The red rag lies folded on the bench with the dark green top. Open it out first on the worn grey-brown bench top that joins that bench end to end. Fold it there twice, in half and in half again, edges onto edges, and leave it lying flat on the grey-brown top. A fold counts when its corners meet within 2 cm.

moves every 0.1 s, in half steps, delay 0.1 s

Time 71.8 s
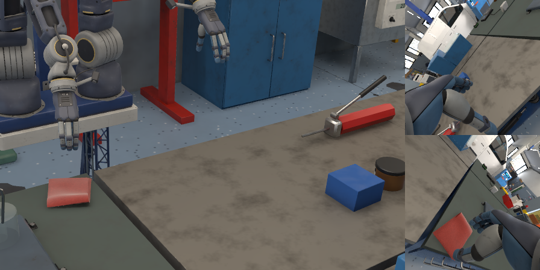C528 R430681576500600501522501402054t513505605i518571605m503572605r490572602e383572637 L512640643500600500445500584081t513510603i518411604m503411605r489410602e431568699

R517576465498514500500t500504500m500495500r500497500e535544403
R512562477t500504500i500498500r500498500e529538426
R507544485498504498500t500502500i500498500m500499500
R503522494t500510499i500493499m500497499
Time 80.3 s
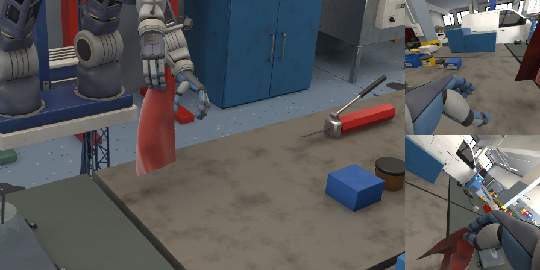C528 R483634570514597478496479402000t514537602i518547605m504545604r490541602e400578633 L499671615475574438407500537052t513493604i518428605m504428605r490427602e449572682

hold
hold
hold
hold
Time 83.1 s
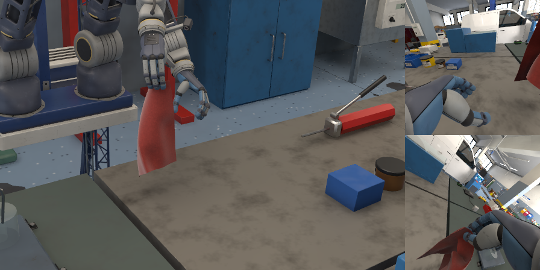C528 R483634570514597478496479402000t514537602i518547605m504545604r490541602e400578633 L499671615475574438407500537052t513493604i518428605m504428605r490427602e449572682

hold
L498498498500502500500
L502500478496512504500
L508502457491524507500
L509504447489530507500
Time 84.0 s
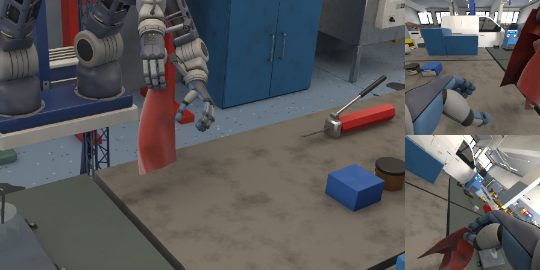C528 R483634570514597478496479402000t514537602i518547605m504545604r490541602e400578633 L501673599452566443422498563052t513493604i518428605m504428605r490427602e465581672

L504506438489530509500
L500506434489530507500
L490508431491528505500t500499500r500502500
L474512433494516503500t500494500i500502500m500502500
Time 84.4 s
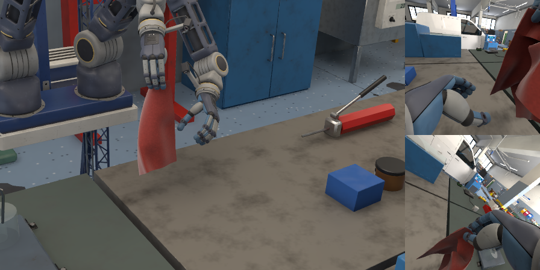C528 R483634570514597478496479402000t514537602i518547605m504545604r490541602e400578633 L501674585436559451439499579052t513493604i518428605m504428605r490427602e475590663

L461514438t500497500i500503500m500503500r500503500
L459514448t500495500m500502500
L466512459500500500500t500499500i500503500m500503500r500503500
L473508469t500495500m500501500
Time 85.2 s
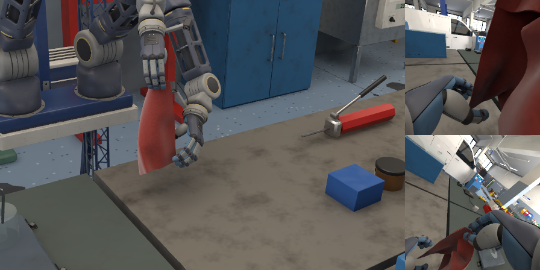C528 R483634570514597478496479402000t514537602i518547605m504545604r490541602e400578633 L490679568432557453443500582044t513488604i517432606m504432605r490432602e474595655

Lt500495500i500505500m500505500r500505500
Lt500495500
Li500505500m500505500r500505500
Lt500496500i500506500m500505500r500505500
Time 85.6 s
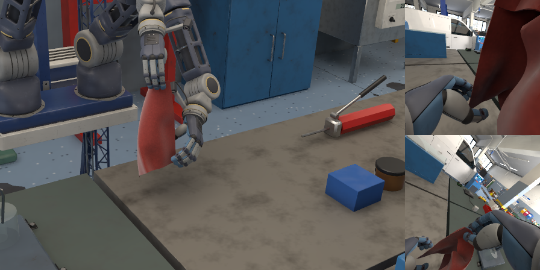C528 R483634570514597478496479402000t514537602i518547605m504545604r490541602e400578633 L490679568433557453443500582035t513485605i517437606m504437605r490437602e474595655

Lt500496500i500506500m500505500r500505500
Lt500496500i500506500m500505500r500505500
Lt500496500i500506500m500505500r500505500
Lt500496500i500506500m500505500r500505500
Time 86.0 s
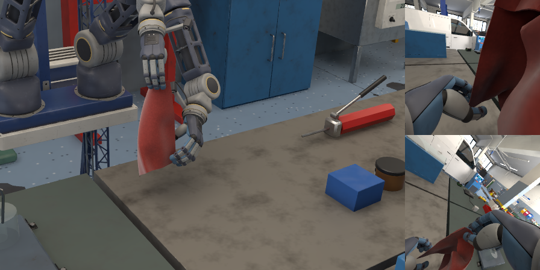C528 R483634570514597478496479402000t514537602i518547605m504545604r490541602e400578633 L490679568433557453443500582024t513480605i517444606m504443605r490443602e474595655

Lt500495500i500506500m500505500r500505500
Lt500495500i500506500m500505500r500505500
Lt500495500i500506500m500505500r500505500
Lt500495500i500506500m500505500r500505500
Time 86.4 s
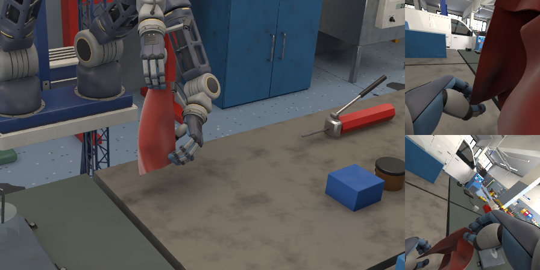C528 R483634570514597478496479402000t514537602i518547605m504545604r490541602e400578633 L490679568433557453443500582012t513475605i517451606m504449605r490449602e474595655

Lt499495500i500507500m500505500r500505500
Lt499495500i500507499m500505500r500505500
Lt500495500i500507499m500505500r500505500
Lt500495500m500506500r500505500
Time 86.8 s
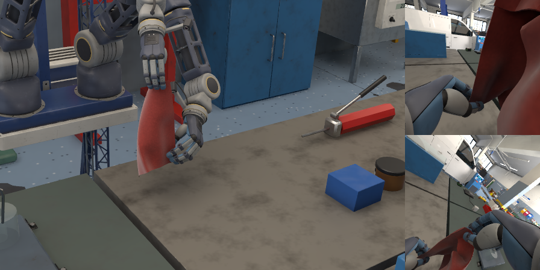C528 R483634570514597478496479402000t514537602i518547605m504545604r490541602e400578633 L490679568433557453443500582001t512470605i518458605m504455606r490455602e474595655

Lt500493500m500506500r500505500
Lt500492499m500505499r500505500
Li500501500m500502499
Lt501485495i499506498m500505497
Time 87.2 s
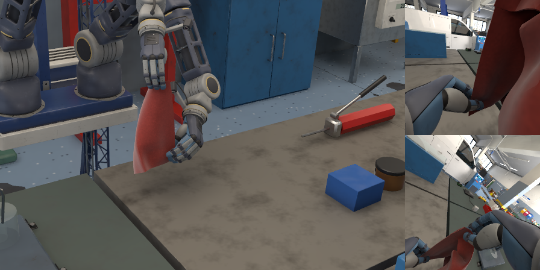C528 R483634570514597478496479402000t514537602i518547605m504545604r490541602e400578633 L490679568433557453443500582000t512469606i518457606m504459606r490461603e474595655

Lt502479492i499510496m500507496
Lt502478491i498512495m501508496
Lt502478491
hold
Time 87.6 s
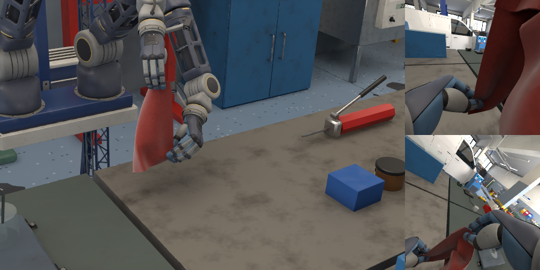C528 R483634570514597478496479402000t514537602i518547605m504545604r490541602e400578633 L490679568433557453443500582000t512467606i514459605m504459606r490462602e474595655

hold
hold
hold
hold
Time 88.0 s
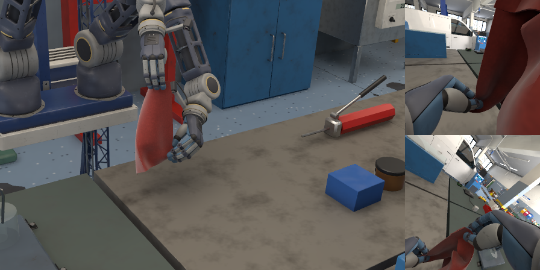C528 R483634570514597478496479402000t514537602i518547605m504545604r490541602e400578633 L490679568433557453443500582000t512467606i515459605m505459606r490462602e474595655

hold
hold
hold
hold
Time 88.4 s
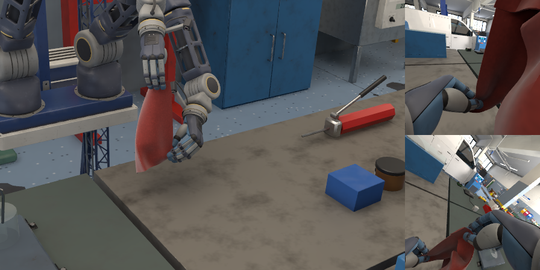C528 R483634570514597478496479402000t514537602i518547605m504545604r490541602e400578633 L490679568433557453443500582000t512467606i515459605m505459606r490462602e474595655

hold
hold
hold
hold
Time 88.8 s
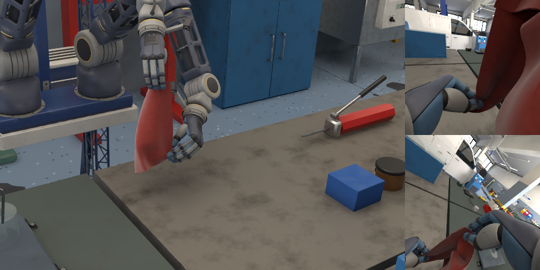C528 R483634570514597478496479402000t514537602i518547605m504545604r490541602e400578633 L490679568433557453443500582000t512467606i515459605m505459606r490462602e474595655

hold
hold
hold
hold
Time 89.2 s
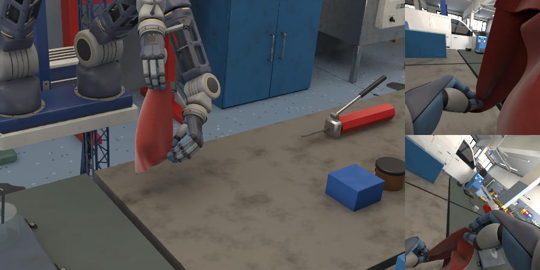C528 R483634570514597478496479402000t514537602i518547605m504545604r490541602e400578633 L490679568433557453443500582000t512467606i515459605m505459606r490462602e474595655

hold
hold
hold
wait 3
R500498502e495506484
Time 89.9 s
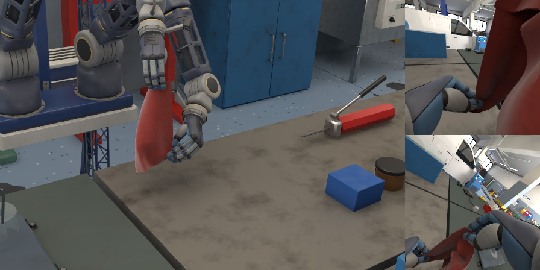C528 R483634570514597478496479402000t514537602i518547605m504545604r490541602e400578633 L490679568433557453443500582000t512467606i515459605m505459606r490462602e474595655

Re491510471
Re489510469
Re489510469
Re489512465
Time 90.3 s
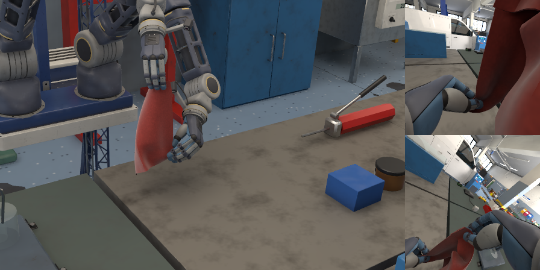C528 R483634570514597478496479402000t514537602i518547605m504545604r490541602e398580626 L490679568433557453443500582000t512467606i515459605m505459606r490462602e474595655

Re489514463
Re491516463
R498498502e491520463
R493500509498490502500e480508478 L508492523501500492500
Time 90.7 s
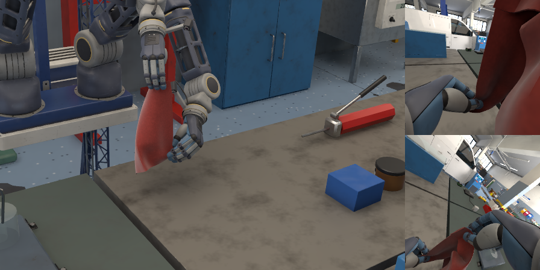C528 R483634570514597478496479402000t514537602i518547605m504545604r490541602e396583619 L490679568433557453443500582000t512467606i515459605m505459606r490462602e474595655

R486504519495474506500e468490499 L520484550503502484500
R484506527493466507500 L524478566504504480500
R482510526491464507500 L522480568504504478500
R482512526493464507500 L520478566504504476500
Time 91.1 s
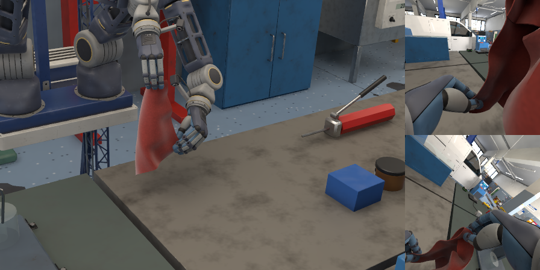C528 R481635574515596477515475404000t514537602i518547605m504545604r490541602e388580621 L494676578439565456445505583000t512467606i515459605m505459606r490462602e471588662

R481512528493466509500 L518478564504504478500
R479512530493466509500 L514476564504504478500
R479512530493464507500e464486523 L513476561504504478500
R479514530493464507500e464488523 L511476559504504478500
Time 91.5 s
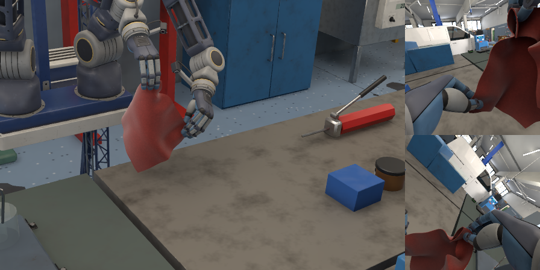C528 R477639579514596475541472413000t514537602i518547605m504545604r490541602e380576626 L499672592450576459448511585000t512468606i515459605m505459606r490462602e466582670

R479516530491466507500e470488525 L509476559504502478500
R479516532491466507500 L505474557506504478500
R477516534493464507500 L503472555506504478500
R477516534493464509500 L499474552504504478500
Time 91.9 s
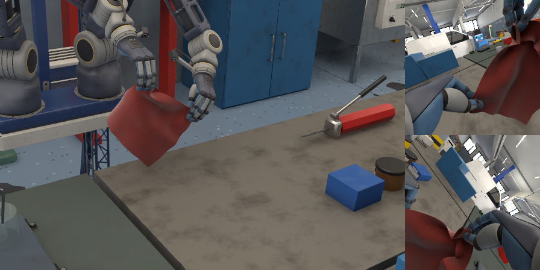C528 R473642586516595473564470429000t514537602i518547605m504545604r490541602e373573633 L501667605462585463452516587000t512468606i515459605m505460606r490462602e459576678

R477518534493466509500 L497474552504504478500
R477520534493466507500e475494514 L497472550504504478500
R475522536493464507500e465502493 L495470550504504478500
R474524538493464507500e458510478 L492472547504504478500
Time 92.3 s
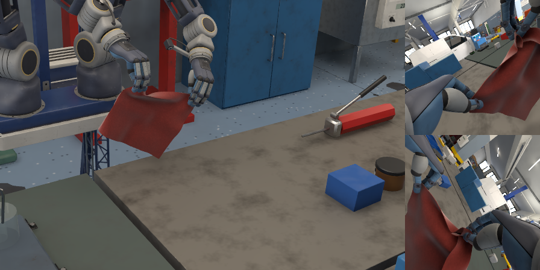C528 R468647593517595473582471450000t514537602i518547605m504545604r490541602e367572636 L501662615475591467458521588000t512468606i515459605m505459606r490462602e450571686

R474522538491466507500e460512476 L488472545504502478500
R477520534493468507500m500496498 L488472541504502480500
R479518528495472508500 L489474533503502484500
R484514523495480506500 L492482525503502486500
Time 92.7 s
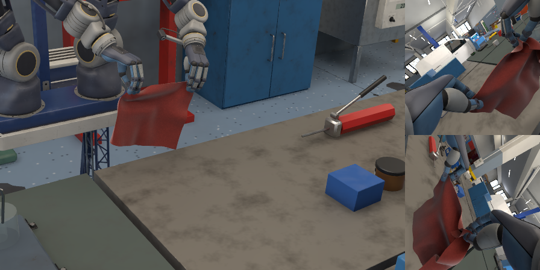C528 R463652601519594472593474474000t514537602i518547605m504545605r490541602e360574632 L499656624489595469463525590000t513468606i515459605m505459606r490462602e440569693

R486510517496486504500 L492486519503502490500
R491506509498492502500 L495490512
L499494506500500498500
R498500500
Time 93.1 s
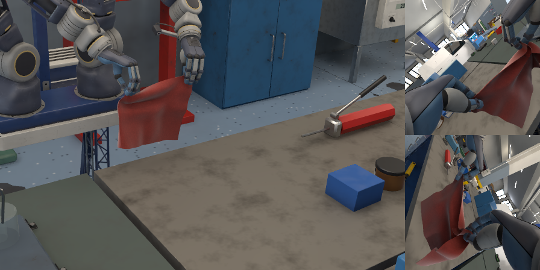C528 R461654604519594472596475484000t514537602i518547605m504546605r490541602e358575631 L498654627494596471465525590000t513467606i515459605m505459606r490462602e436568695

hold
hold
hold
hold
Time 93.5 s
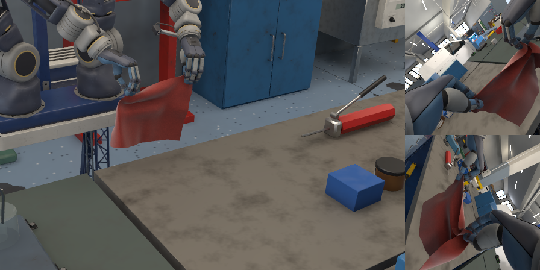C528 R461654604519594472596475484000t514537602i518547605m503546605r490541602e358575630 L498654627495596471465525590000t513467606i515459605m505459606r490462602e436568695

hold
hold
hold
hold
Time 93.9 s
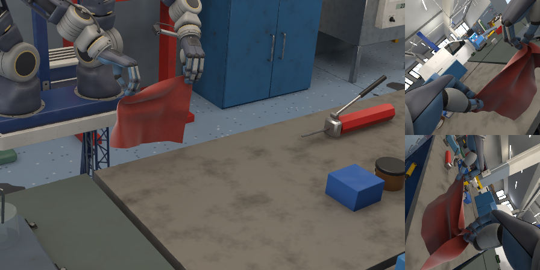C528 R461654604519594472596475484000t514537602i518547605m503546605r490541602e358575630 L498654627495596471465525590000t513467606i515459605m505459606r490462602e436568695

hold
hold
hold
hold
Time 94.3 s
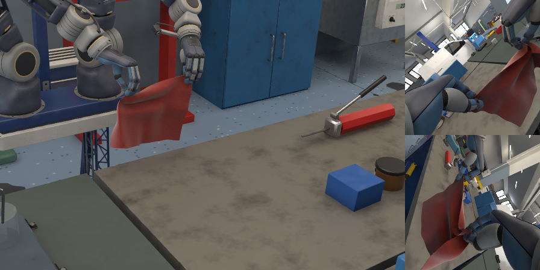C528 R461654604519594472596475484000t514537602i518547605m503546605r490541602e358575630 L498654628495596471465525590000t513467606i515459605m505459606r490462602e436568695

hold
hold
hold
hold
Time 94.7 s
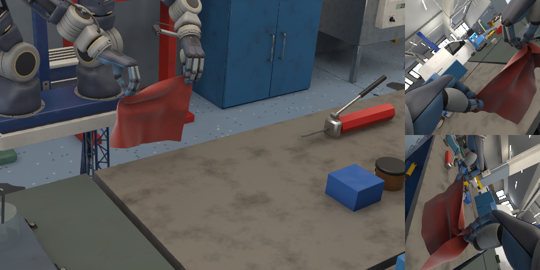C528 R461654604519594472596475484000t514537602i518547605m503546605r490541602e358575630 L498654628495596471465525590000t513467606i515459605m505459606r490462602e436568695

hold
hold
hold
hold
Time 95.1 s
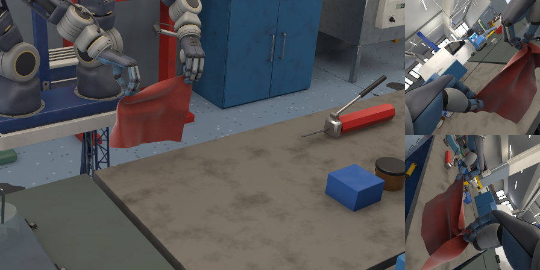C528 R461654604519594472596475484000t514537602i518547605m503546605r490541602e358575630 L498654628495596471465525590000t513467606i515459605m505459606r490462602e436568695

hold
hold
hold
hold
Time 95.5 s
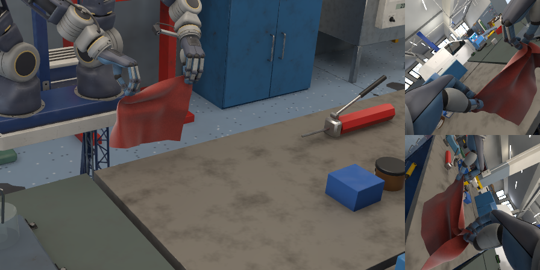C528 R461654604519594472596475484000t514537602i518547605m503546605r490541602e358575630 L498654628495596471465525590000t513467606i515459605m505459606r490462602e436568695

hold
hold
R495534493504504502500 L497522494504498498500
R493570487508506505500 L495546486508496497500
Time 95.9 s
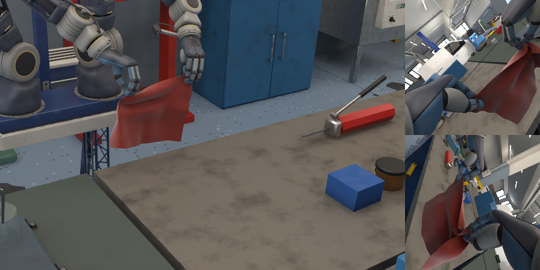C528 R461654604519594472596476484000t514537602i518547605m503546605r490541602e358576627 L498654627495596471465525590000t513467606i515459605m505459606r490462602e437568695

R495586484510506505500 L496558478512496497500
R498586482508508505500e521562400 L502560474514496497500
R506580476508510503500e528564410 L513562465516494497500
R515572469508510503500 L522564456518494498500
